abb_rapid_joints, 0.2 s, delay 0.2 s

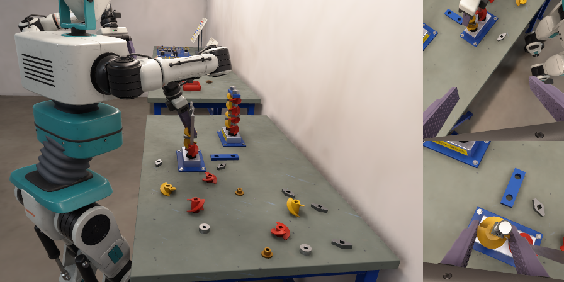R joints 96 16 -109 101 -111 82 118, 499 -77 125, 37 -20 -91, -48 -88 0, 53. L joints 113 66 -91 101 -57 92 -49, 421 250 349, 0 -42 -91, -100 0 0, 128. Torso joints 365. Base. Camera -541 -990 629, 74 57 -37, 62 -78 5
T_ROB_R: MoveAbsJ [95.7,15.7,-109.1,100.8,-110.9,82.4,117.7], vmax, fine, tool0;
T_ROB_R: g_MoveTo 53.3;
T_ROB_L: MoveAbsJ [113.0,66.0,-90.6,101.2,-56.7,92.0,-49.0], vmax, fine, tool0;
T_ROB_L: g_MoveTo 128.0;
Set_torso [365.2];
Set_base [0.0,0.0,0.0];

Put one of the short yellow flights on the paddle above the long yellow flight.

T_ROB_R: MoveAbsJ [95.3,15.6,-109.3,100.6,-111.2,82.3,117.7], vmax, fine, tool0;
T_ROB_R: g_MoveTo 67.3;
Set_base [-0.1,-0.1,0.0];
